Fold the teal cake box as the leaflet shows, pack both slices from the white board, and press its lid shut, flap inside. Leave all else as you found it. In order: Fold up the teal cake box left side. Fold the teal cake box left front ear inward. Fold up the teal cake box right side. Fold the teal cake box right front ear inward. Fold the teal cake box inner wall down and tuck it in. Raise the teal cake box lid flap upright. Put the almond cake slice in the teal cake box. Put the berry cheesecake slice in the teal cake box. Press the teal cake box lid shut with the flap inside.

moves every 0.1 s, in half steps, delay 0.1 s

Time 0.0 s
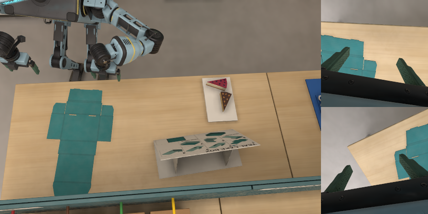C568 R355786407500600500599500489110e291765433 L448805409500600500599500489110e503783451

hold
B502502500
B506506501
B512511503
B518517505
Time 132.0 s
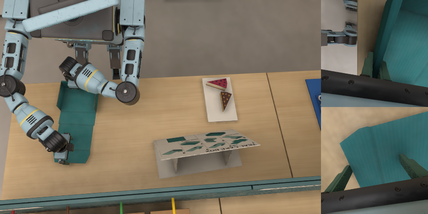C568 R404833323500600503504497600110e351770377 L407833411500600501496501400009e477776376

R503486515
R503486515509500500500
R502488517
R501488519510498498500
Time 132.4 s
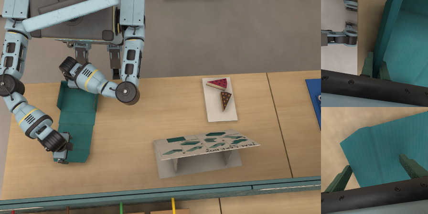C568 R404830324500600505504495600110e351768377 L407833411500600501496501400009e477776376

R501488521512498499500
R503488520514500498500
R504488518516500499500
R502486513516500499500
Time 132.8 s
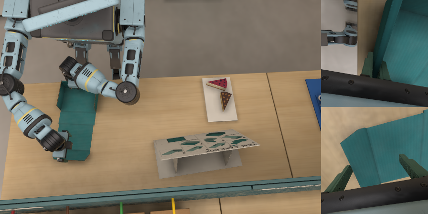C568 R404826326500599511504489599110e352767377 L407833411500600501496501400009e477776376

R502488513513500500500
R502494510
R501496503504500500500
hold
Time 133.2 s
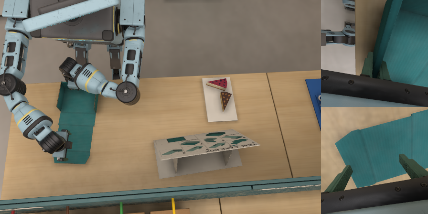C568 R404825327500599517504483599110e354766376 L407833409500600501496501400009e477776376

hold
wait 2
R499500502
hold
hold
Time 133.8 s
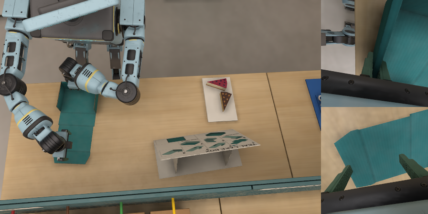C568 R404825327500599517504483598110e354766376 L407833409500600501497501400009e477776376

hold
R503506490494498499500
R507512479489498499500
R505520473487500500500
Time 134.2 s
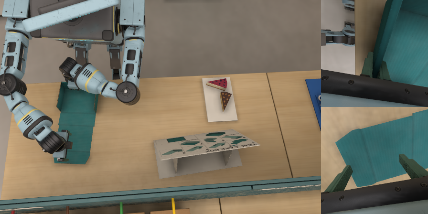C568 R405826325501599513503487599110e354767377 L407833409500600501497501400009e477776376

R501526476487500500500
R500530482491500500500
R499528488
R500526496497500501500
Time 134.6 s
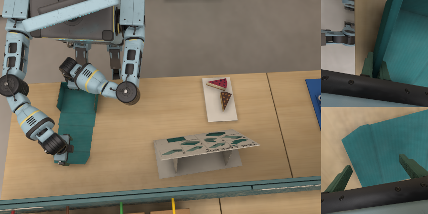C568 R405832321501600507503493600110e356769377 L407833409499600501497501400009e477776376

R499524502
R500516504
R499506506
R500502509
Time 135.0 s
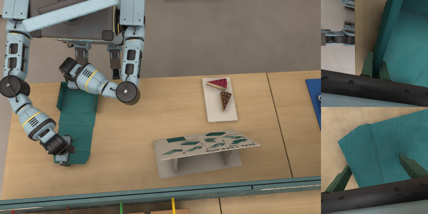C568 R405835322500600506503494600110e355771377 L407833409500600501497501400009e477776376

R501500512
R500500513
R501500512e488494501
R502498513
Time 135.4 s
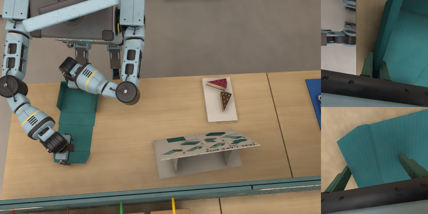C568 R405835323500600504503496600110e353771377 L407833410499600501496501400009e477776376

R502494514
R501490516
R501490516
R503490515
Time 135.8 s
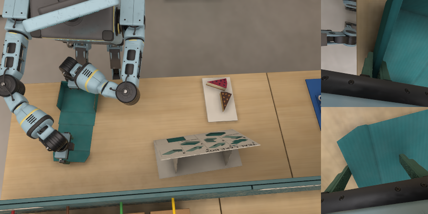C568 R405832324500600504503496600110e351769377 L407833410499600501496501400009e477776376

R503490515
R503488515
R502488513
R504488513
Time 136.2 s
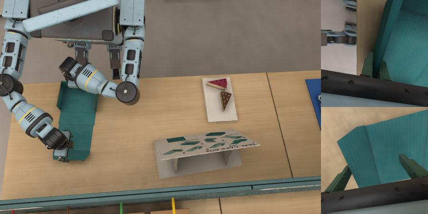C568 R405829326500600504504496600110e350768377 L407833410499600501496501400009e477776376

R503488515
R503488515
R502490514
hold
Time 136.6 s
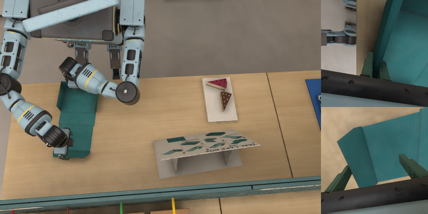C568 R405826328500600505503495600110e348767377 L407833410499600501497501400009e477776376

hold
hold
R500496509
R500492513
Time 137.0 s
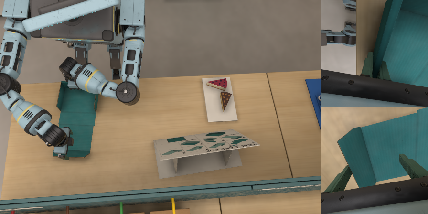C568 R405825329500600505503495600110e347767377 L407833410499600501497501400009e477776376

R500492518
R501492521
R501492523
R500492525
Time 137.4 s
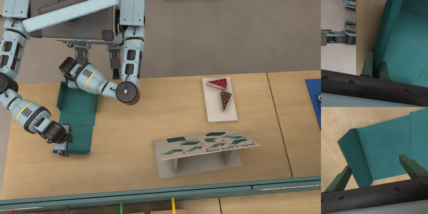C568 R405823332500600505503495600110e344766377 L407833410499600501496501400009e477776376

R500492527
R501494528
R502498526e488492501
R501502523503500499492e487496502
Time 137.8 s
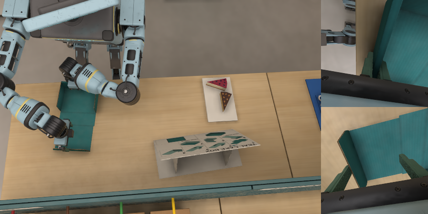C568 R405822338500600505503495600110e341765378 L407833410499600501496501400009e477776376

R501504519
R501504516502500501485
R502504513
R502506510500500500490
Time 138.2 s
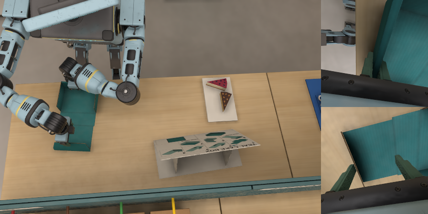C568 R406822341500600506503494600092e340766378 L407833410499600501497501400009e477776376

R502510510
R500512509501500498490
R500512509
R500512509502500501491
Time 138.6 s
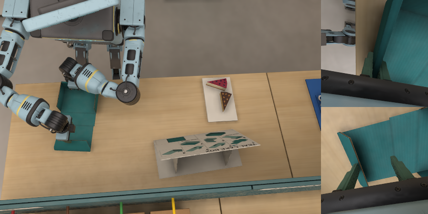C568 R406824343501600505503495600073e338767378 L407833410499600501497501400009e477776376

R501514507
R499516506500500500492
R500516504
R499516502
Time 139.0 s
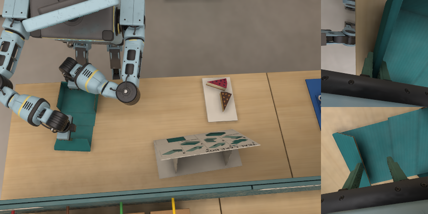C568 R406827345500600505503495600056e338769379 L407833410499600501497501400009e477776376

R499514502
R499514502
hold
R500504500
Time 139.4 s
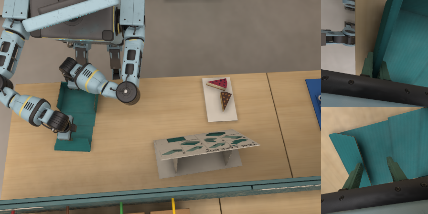C568 R406830345500600505503495600056e338770379 L407833409499600501497501400009e477776376

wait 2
R500502500
R499506502
R500508504
R500510504
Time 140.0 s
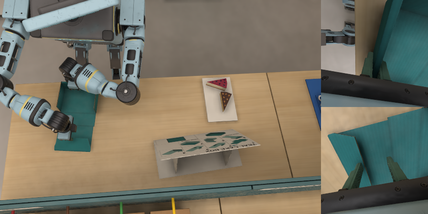C568 R406831345500600505503495600057e338770379 L407833409499600501497501400009e477776376

R501510503
R501510503
R499510502
R500508500
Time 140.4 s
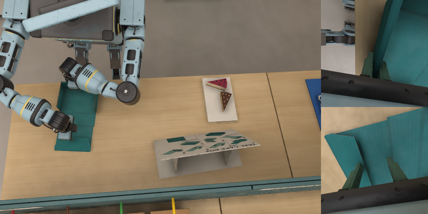C568 R406833346500600505503495600056e338772379 L407833409499600501497501400009e477776376

R500506500
R500506500
R499506502
hold
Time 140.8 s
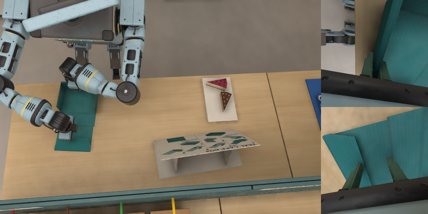C568 R406833346500600505503495600057e338772380 L407833409499600501497501400009e477776376

R500502500
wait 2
R499496497502500501500
R498490495
R498482490
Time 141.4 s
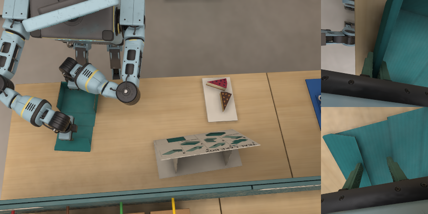C568 R406832346500600506503494600056e338772379 L407833409499600501497501400009e477776376

R499478488
R501476485
R500476482500500500496
R499476477498500499500
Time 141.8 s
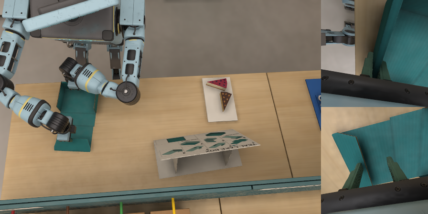C568 R405827343500600506503494600056e339769379 L407833409499600501497501400009e477776376

R497480471498500499492e507480495
R498484470497500501500
R500486470497500501496
R501488469496500500500
